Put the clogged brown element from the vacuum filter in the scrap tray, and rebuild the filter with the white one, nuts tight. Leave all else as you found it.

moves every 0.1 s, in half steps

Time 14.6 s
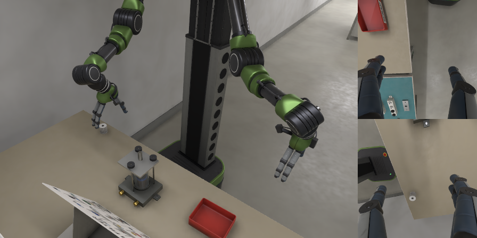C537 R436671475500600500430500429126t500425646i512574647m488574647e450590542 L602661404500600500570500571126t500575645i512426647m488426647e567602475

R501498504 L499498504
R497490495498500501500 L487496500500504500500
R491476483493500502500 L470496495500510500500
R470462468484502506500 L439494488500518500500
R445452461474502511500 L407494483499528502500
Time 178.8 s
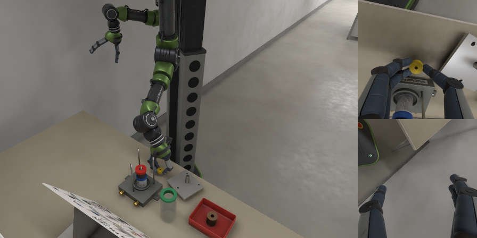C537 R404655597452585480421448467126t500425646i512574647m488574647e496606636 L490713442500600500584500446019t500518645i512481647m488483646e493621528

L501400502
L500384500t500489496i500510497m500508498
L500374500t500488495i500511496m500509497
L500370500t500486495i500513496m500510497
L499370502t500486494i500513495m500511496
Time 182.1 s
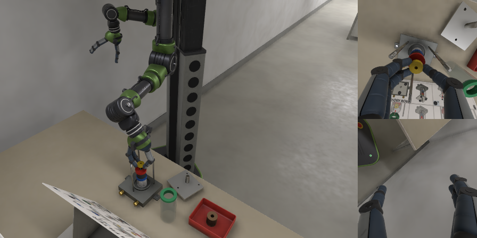C537 R404655597452585480421448467126t500425646i512574647m488574647e496606636 L473687424500600500588500453018t500518645i512481647m488483646e489622512

L499502498
L501502496t500490496
L502502499t500491497i500510497
hold
L501502502
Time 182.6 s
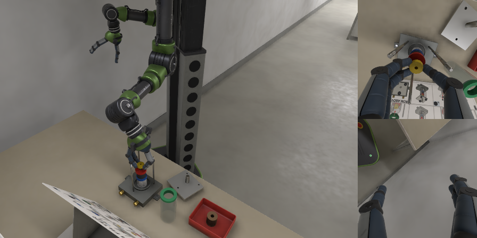C537 R404655597452585480421448467126t500425646i512574647m488574647e496606636 L473688424501600500588500453019t500518645i512481646m488484646e489622512

hold
hold
hold
L499504502
L499506502t500493498i500508498m500505499
L500506500t500498499i500503499m500502499
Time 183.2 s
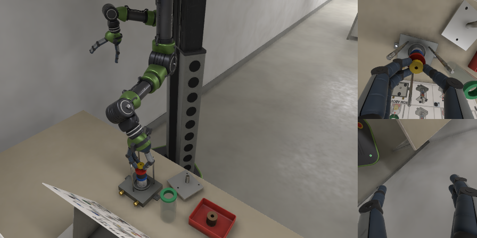C537 R404655597452585480421448467126t500425646i512574647m488574647e496606636 L473689424501600500588500453019t500518645i512481646m488484646e489622512

Lt500501500i500499500m500499500
Lt500502500i500498500m500498500
Lt500503500i500497500m500497500
Lt500504500i500496500m500496500
L501500502t500506500i500493500m500492500
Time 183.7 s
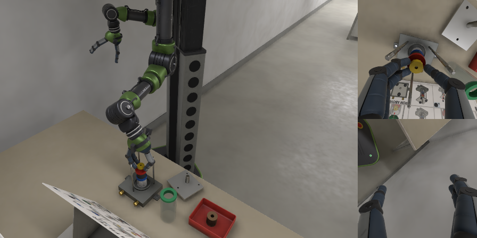C537 R404655597452585480421448467126t500425646i512574647m488574647e496606636 L473689424500600500588500453027t500523645i512477647m488480646e489622512

Lt500505500i500496500
Lt500504500
hold
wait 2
Lt500505500i500496500m500495500
Lt500513500i500487500m500487500
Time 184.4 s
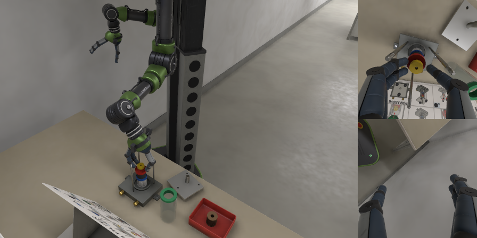C537 R404655597452585480421448467126t500425646i512574647m488574647e496606636 L473689424501600500588500453038t500528645i512473647m488473646e489622512

Lt500521500i500480500m500479500
Lt500525500i500474500m500474500
Lt500527500i500472500m500472500
Lt500527500i500471500m500472500
Lt500521499i500483500m500483500
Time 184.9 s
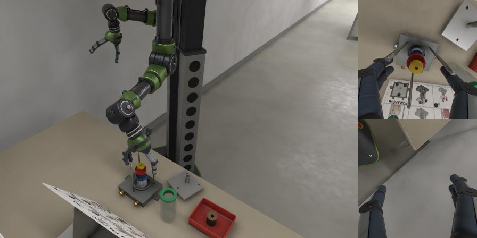C537 R404655597452585480421448467126t500425646i512574647m488574647e496606636 L473689424501600500588500453107t500563646i512438648m488438647e489622512

Li500488499m500488499
hold
L497500503500498500500
L478500517500492500500
L455502532500484500500
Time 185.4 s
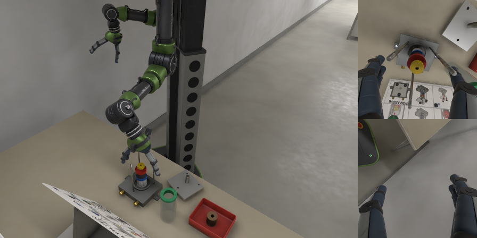C537 R404655597452585480421448467126t500425646i512574647m488574647e496606636 L472689425501600500589500454126t500575645i512426647m488426646e489622512

L438502546499476502500
L434502547499474502500
L446502528
L460500501
L463500477
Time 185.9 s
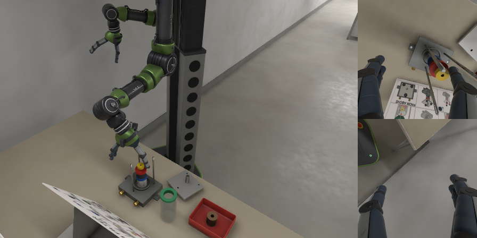C537 R404655597452585480421448467126t500425646i512574647m488574647e496606636 L460690431500600499594499467126t500576644i512426647m488426646e488622510

L456500466t500499501
L444500479t500496503
L437498502t500492504
L447500532502500501500t500488506
L468500557t500486507
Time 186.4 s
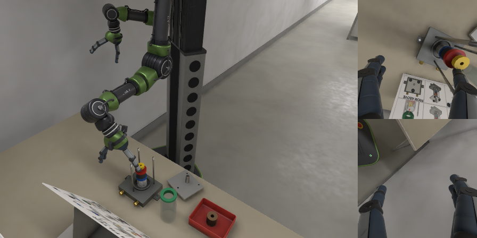C537 R404654596452585480421448467126t500425646i512574647m488574647e496606636 L450690428500600500594500466126t500580644i512426647m488426646e483622504

L503500566t500489505
L533498556t500496501
L554498529t500502499
L559498499t500505498
L547500468
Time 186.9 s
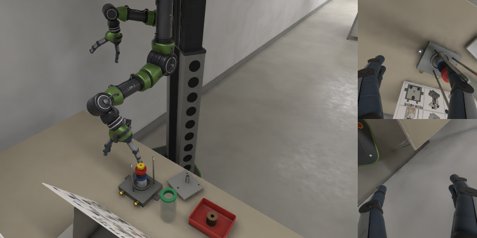C537 R404655597452585480421448467126t500425646i512574647m488574647e496606636 L455690437500600500595500467126t500573647i512426647m488426646e489622512

L527500450
L496500444t500501499
L467498444
L443500466
L435500495t500492504
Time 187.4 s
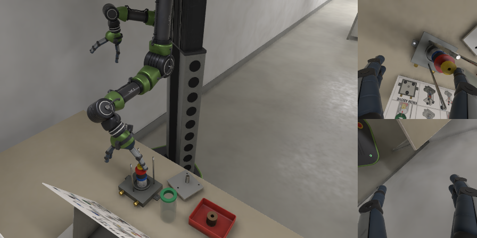C537 R404654597452585480422447467126t500425646i512574647m488574647e496606636 L456690427500600500595500469126t500584641i512426647m488426646e485622505

L445500532t500488505
L466500557t500485507
L501500567t500488505
L532500562t500492503
L552498530t500501500
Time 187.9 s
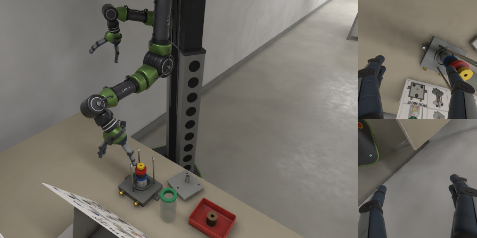C537 R403655597452585480421448467126t500425646i512574647m488574647e496606635 L450690435500600500594500467126t500570647i512426647m488426646e486622509

L558500501t500505498
L547500468
L527500450
L496500443
L466498446t500501500
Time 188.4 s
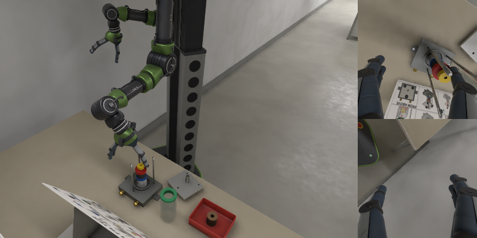C537 R404655597452585480422448467126t500425646i512574647m488574647e496606636 L459690432500600501595500469126t500578644i512426647m488426646e487622509

L445498467
L434500497t500492504
L445500532t500489505
L466500559t500486506
L501500567t500488505
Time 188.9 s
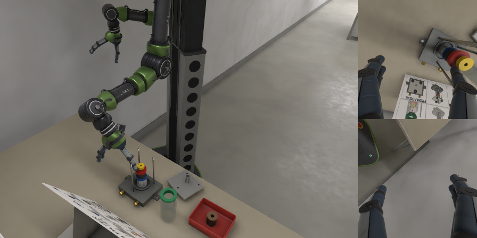C537 R404655596452585480421448467126t500425646i512574647m488574647e496606635 L449690429500600500594500466126t500576645i512426647m488426646e483622505

L532500562t500492503
L552498530t500501500
L558498501t500504498
L547500468t500505498
L527500450
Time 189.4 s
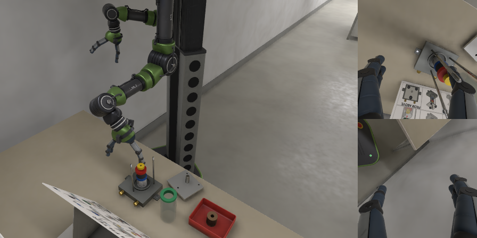C537 R404655597452585480422448467126t500425646i512574647m488574647e496606636 L457690436500600500595500468126t500573646i512426647m488426646e489622512

L496500444
L466498446t500501500
L445500467
L435500495t500493504
L445500532t500489505
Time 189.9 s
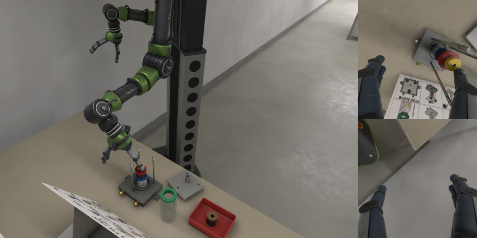C537 R404654597452585480422448467126t500425646i512574647m488574647e496606636 L453690426500600500595500468126t500585641i512426647m488426646e484622504

L466500557t500486506
L500500569t500487505
L532500562t500492503
L551498532t500501500
L558500501t500505498
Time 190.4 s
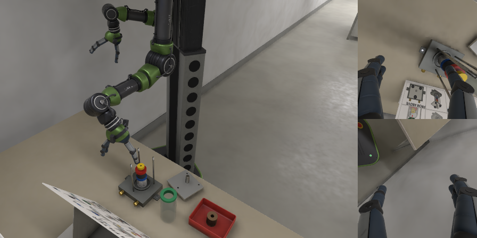C537 R404655597452585480421448467126t500425646i512574647m488574647e496606636 L452690437500600500595500467126t500570647i512426647m488426646e488622511

L547500468
L528500448
L496500443
L466498446
L445500469
